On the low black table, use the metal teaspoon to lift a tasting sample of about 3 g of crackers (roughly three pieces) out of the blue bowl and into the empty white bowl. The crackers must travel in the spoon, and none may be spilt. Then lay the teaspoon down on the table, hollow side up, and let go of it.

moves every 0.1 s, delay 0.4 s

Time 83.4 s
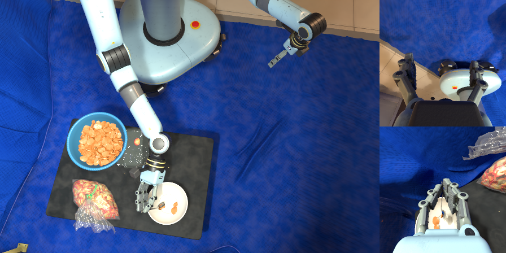C572 R464750260477533408415540536003e440706378 L593749402491599512419500441104e552708459

R493501502499505499500
R494501505498506499500
R494501508498507499500
R493500510498508499500
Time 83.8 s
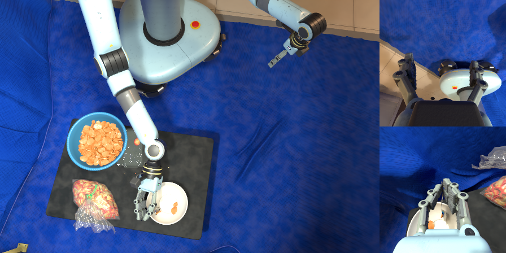C572 R464750254482534408408528528003e439704373 L593749402491599512419500441104e552708459

R494500512497510499500
R494500514496510499500
R496501515496510499500
R496501514496510499500
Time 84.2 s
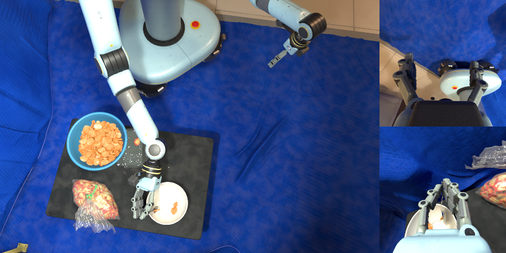C572 R461750256475532409411530534003e440705374 L593749402491599512419500441104e552708459

R498501512497509499500
R500500511498508500500
R504500509498506500500
R508501507499504500500
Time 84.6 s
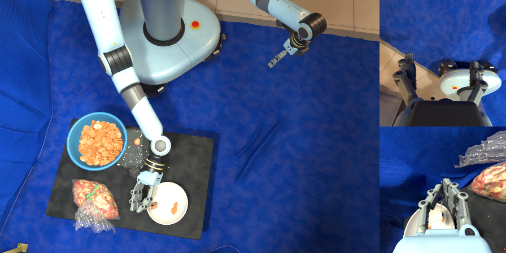C572 R459750262463528411417533545003e443706377 L593749402491599512419500441104e552708459

R509500504499502500500
R509500501
R506500500
R502500500
